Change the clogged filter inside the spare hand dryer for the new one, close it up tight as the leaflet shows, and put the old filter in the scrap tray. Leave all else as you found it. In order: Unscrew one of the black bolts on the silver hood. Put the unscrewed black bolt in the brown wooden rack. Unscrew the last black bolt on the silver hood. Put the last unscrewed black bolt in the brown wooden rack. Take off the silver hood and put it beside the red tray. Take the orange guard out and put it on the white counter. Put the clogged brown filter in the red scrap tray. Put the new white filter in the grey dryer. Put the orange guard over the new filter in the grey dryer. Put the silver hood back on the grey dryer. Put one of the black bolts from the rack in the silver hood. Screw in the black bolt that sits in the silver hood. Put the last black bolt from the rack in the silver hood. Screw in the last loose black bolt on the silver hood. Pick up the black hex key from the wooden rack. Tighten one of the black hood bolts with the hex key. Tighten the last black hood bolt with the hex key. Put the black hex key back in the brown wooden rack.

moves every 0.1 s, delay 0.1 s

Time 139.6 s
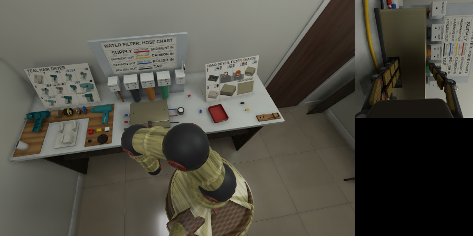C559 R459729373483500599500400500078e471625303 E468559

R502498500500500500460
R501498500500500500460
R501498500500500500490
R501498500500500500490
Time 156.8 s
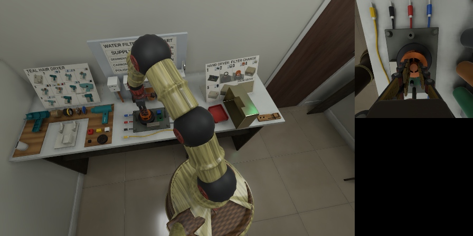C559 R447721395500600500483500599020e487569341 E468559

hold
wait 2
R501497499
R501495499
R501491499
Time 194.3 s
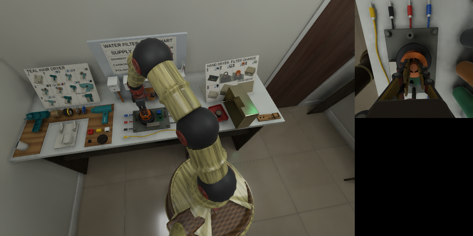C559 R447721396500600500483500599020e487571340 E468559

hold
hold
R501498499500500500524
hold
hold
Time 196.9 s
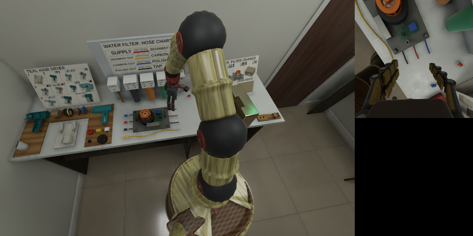C559 R499702401499600500529500596080e518552335 E468559

R559495503499521499500
R560494503499521499500
R560494504500521499500
R559494505500521499500
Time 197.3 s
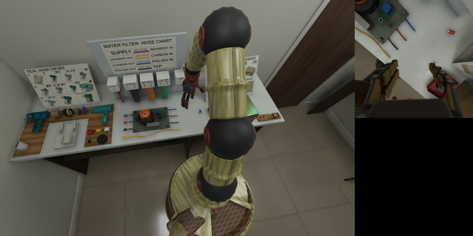C559 R524700403498600500558501582080e530550335 E468559

R559493505500521498500
R559494505500521498500
R559495504500520499500
R560494504500520499500
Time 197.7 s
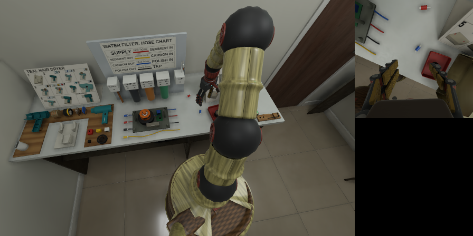C559 R550698406498600500580501560080e542550335 E468559

R560492504500521498500
R559491503500519498500
R559491504500516499500
R558493505500512499500
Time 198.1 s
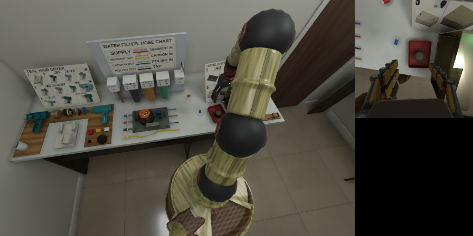C559 R575696408499600500594501535080e553552336 E468559

R557496506500508499500
R556496504500504499500
R555495502
R549495501
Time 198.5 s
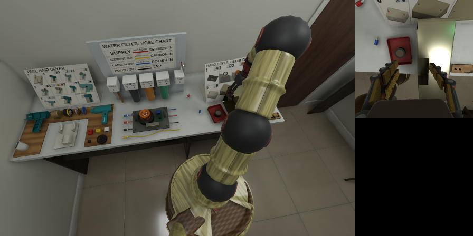C559 R599694411498600500597502525080e565556337 E468559

R540497501
R528498501
R517498501
R507498500
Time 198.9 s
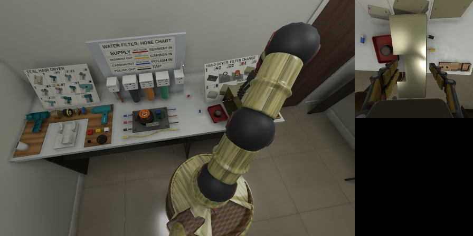C559 R614694412498600500597502525080e573560339 E468559

hold
hold
hold
hold
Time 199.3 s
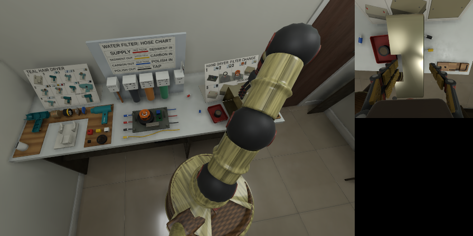C559 R616693413499600500597501525080e574560339 E468559

hold
R499498498
R498498498
Re501499504
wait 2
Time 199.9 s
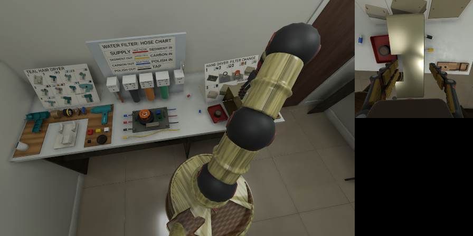C559 R615693412499600500597501525080e574560339 E468559

hold
R499500498
R499502498
R499507498
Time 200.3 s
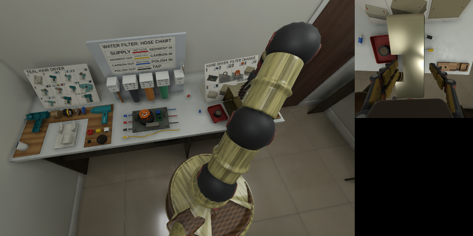C559 R615694413499600500597501525080e574560339 E468559

R499510498500501500500
R499511498
R500510498
R500508498
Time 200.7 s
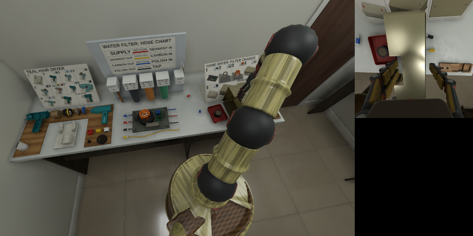C559 R615699412499600500597501524080e575562341 E468559

R499505498
hold
hold
R500498498501500499460
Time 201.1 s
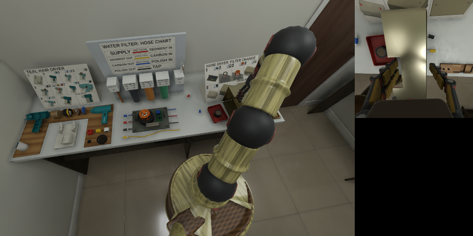C559 R615701412499600500597501524080e576563342 E468559

R500498498501500500460
R499498498500500500460
R500498499
R500498499500500500460
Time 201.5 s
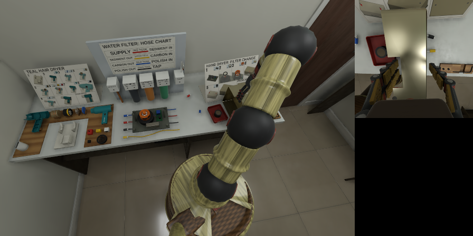C559 R615701412499600500597500524078e576563341 E468559

R500498499500500500460
R499498498500500500460
R499498498500500500490
R499498498500500500490
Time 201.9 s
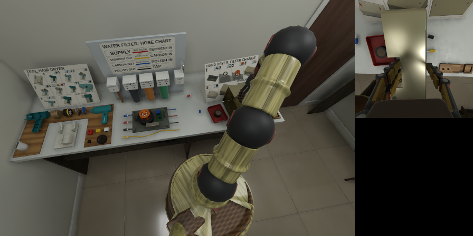C559 R615701412500600500597500524065e575563341 E468559

R499498498500500500490
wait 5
R500495498
R500491498
R499480498
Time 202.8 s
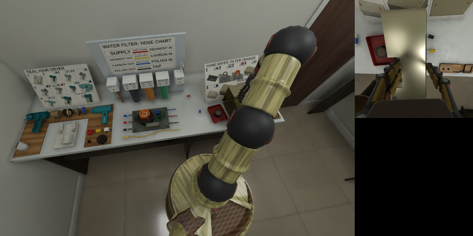C559 R615701412500600500597500525065e575563341 E468559

R497468499501500499500
R489458499501499498500
R479453498501498498500
R469456497502496497500
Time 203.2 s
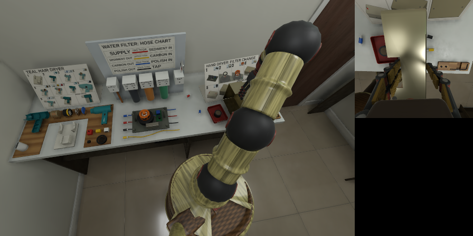C559 R613691411501600500597499525065e571557336 E468559

R461463495502494496500
R454472492501492496500
R451477490501489496500
R450484488502487496500
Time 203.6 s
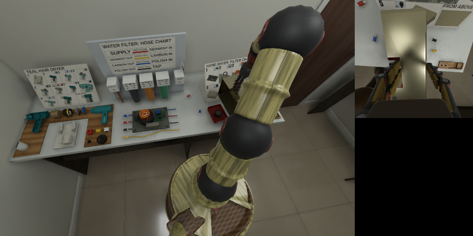C559 R600677410506600503595493531065e559546328 E468559

R449487487503486496500
R448491485503485497500
R448493485502485497500
R447493485502485496500e477489483
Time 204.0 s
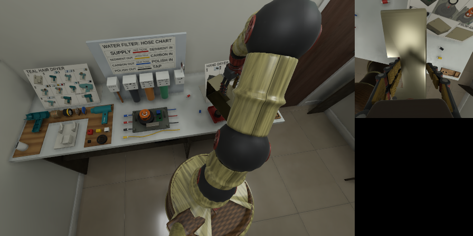C559 R576672405512599510584484552065e548539316 E468559

R445492486502484496500e477489482
R446492486503484496500
R448494486503484497500
R450494488504483498500
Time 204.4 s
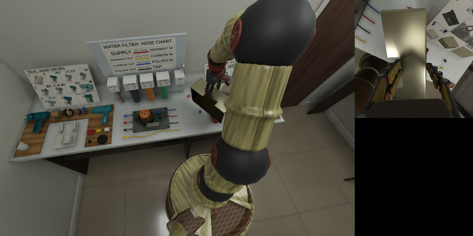C559 R556672400515598516570478567065e538535307 E468559

R452495489504483498500
R452495491505483498500
R450495492505482498500
R448495492505482498500
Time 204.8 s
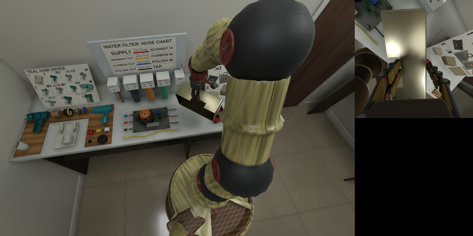C559 R532671395514595527547470583065e533533299 E468559

R448497491505483498500
R449496493505483498500
R450495495505483499500
R449495499505485499500
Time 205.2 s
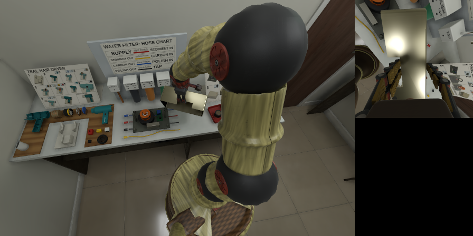C559 R513670393509593536526463589065e529533295 E468559

R447496502505487500500
R446498504504489500500
R445498505504490501500
R444496506504490501500
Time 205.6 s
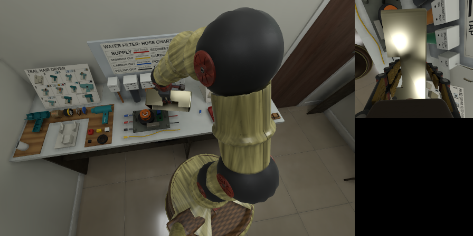C559 R487671393502590543504457590065e523535296 E468559

R445495506504489501500
R451495506504490501500
R459496506504492501500
R471496504503495501500
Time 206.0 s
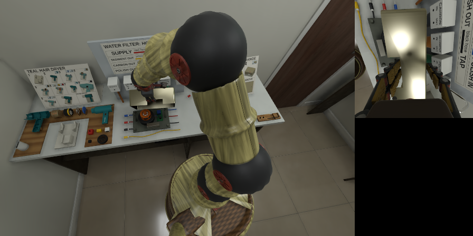C559 R466671394496589546492454588065e515537300 E468559

R483496503502496501500
R494496502502498501500
hold
hold
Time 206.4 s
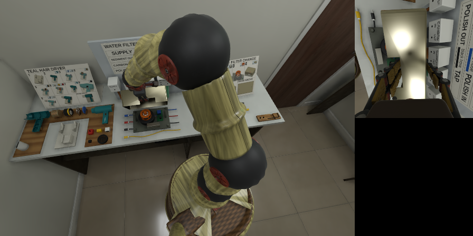C559 R455671395492588547485452587065e512539302 E468559

R501495500502500501500
hold
hold
R502496500502500500500
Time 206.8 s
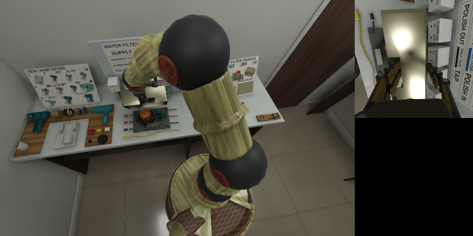C559 R454671396492588548486452586065e512539302 E468559

hold
R502498501502500501500
R501501503503500501500
R502508505505500501500
